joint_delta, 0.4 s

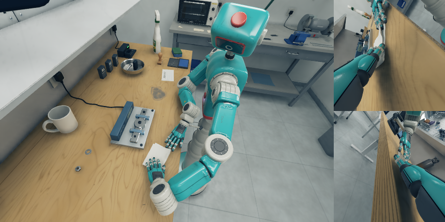R joints 48 -18 -92 90 10 -58 45, 180 255 951, 12 28 -95, 37 88 31, 20, tips 37 69 49, 18 94 64, 3 102 66, -12 95 65, -27 81 56. L joints 10 77 -9 47 126 -92 -123, 239 426 962, 21 -6 -98, -25 96 -12, 21, tips 37 -69 49, 20 -95 61, 4 -103 65, -12 -97 63, -26 -81 56. Torso joints 429. Camera 201 623 1550, 7 -68 -73, -98 -17 6

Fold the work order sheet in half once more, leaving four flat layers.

R500500499497506497498485t500500501i500499501m500490509r500499501l500500500 L395556552559564529516497t499500500i498502504m498501500r500499499l500500500
